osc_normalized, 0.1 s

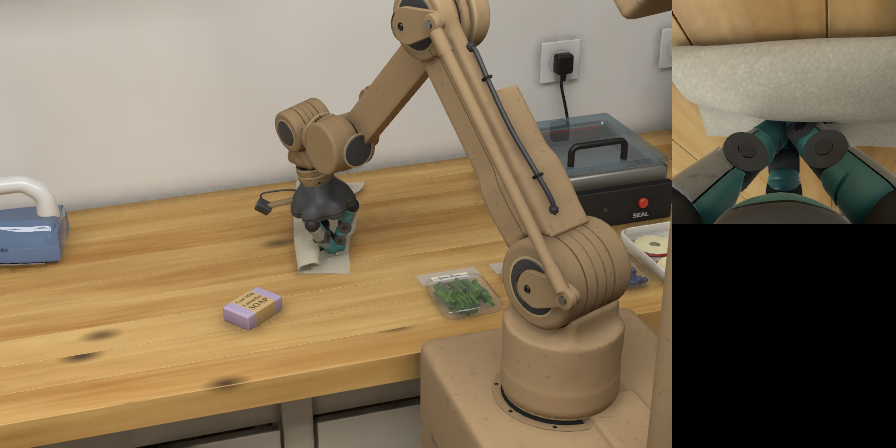R 205 -519 25, -17 3 -98, -66 -74 9, 0, tips 0 -7 118, 11 6 121, -8 5 119. Camera 590 1119 885, -21 -87 -44, -97 25 -4

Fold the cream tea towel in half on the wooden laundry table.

[-0.001, 0.003, 0.019, 0.000, 0.000, 0.000, 0.85, 0.000, 0.000, 0.000, 0.000, 0.000, 0.000, 0.000, 0.000, 0.000]
